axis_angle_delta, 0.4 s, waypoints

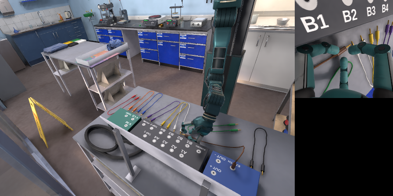R 549 22 840, 19 -57 -80, -70 -65 30, 23, tips 0 -20 136, 17 10 136, -17 10 136. Base. Camera 1043 224 1503, -59 -54 -60, -59 79 -12

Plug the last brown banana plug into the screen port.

position: 0.0 0.0 -1.3; rotation: 0.30 -0.27 0.91 0.6; thumb: 0.0 0.0 0.0; index: 0.0 0.0 0.0; middle: 0.0 0.0 0.0
base: 0.0 0.0 0.0
